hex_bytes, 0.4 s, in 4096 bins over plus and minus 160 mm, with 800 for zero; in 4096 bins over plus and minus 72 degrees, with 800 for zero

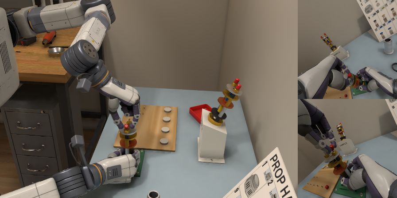R -57 611 744, 15 36 92, 99 -12 -12, 8, tips 22 30 124, 17 63 125, 6 43 72, -10 40 65, -21 39 58. L -60 498 730, 2 100 0, -100 2 -6, 6, tips 15 -33 125, 15 -63 126, 6 -44 74, -9 -40 66, -21 -39 60. Base. Camera 1475, 0 50 87, 100 -1 0

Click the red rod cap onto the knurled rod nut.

800800800800800800E9D800800800800800800800800800800800800800800800800800800800800800FFF8027CC7FC808845802800800800800800800800800800800800800
